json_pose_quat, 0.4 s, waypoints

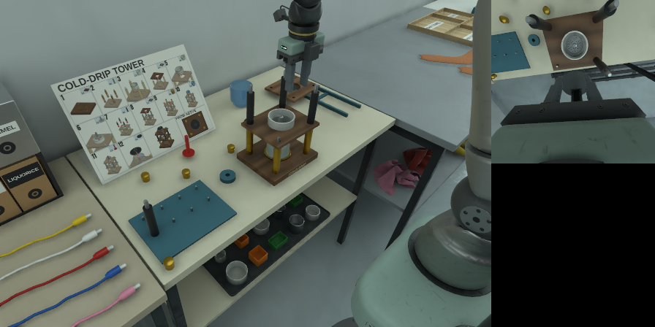R 521 -36 288, 0 1 -100, -4 -100 -1, 42. Base. Camera 30 561 690, 57 -49 -66, -65 -76 1
{"arm": {"position": [0.521, -0.036, 0.288], "rotation": [0.003, -1.000, 0.018, 0.002], "gripper": 0.042}, "base": [0.000, 0.000, 0.000]}

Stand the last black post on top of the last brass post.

{"arm": {"position": [0.532, 0.110, 0.259], "rotation": [0.000, -0.994, -0.108, 0.003]}}
